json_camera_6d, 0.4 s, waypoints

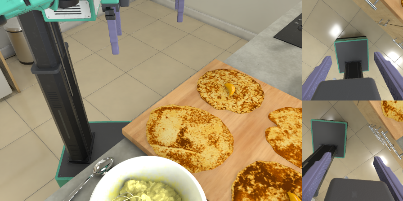R -91 -162 698, 1 71 71, 1 71 -71, 80. L 93 -299 881, 1 71 71, 1 71 -71, 80. Camera 583, -1 -71 -71
{"right": {"position": [-0.091, -0.162, 0.698], "rotation": [1.000, -0.017, -0.002, 0.010, 0.707, -0.707], "gripper": 0.080}, "left": {"position": [0.093, -0.299, 0.881], "rotation": [1.000, -0.017, -0.001, 0.011, 0.708, -0.707], "gripper": 0.080}}

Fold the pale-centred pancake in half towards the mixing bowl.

{"right": {"position": [-0.072, -0.150, 0.696], "rotation": [0.999, 0.021, -0.038, -0.042, 0.708, -0.705], "gripper": 0.069}, "left": {"position": [0.093, -0.299, 0.882], "rotation": [1.000, -0.017, -0.001, 0.011, 0.708, -0.707], "gripper": 0.080}}
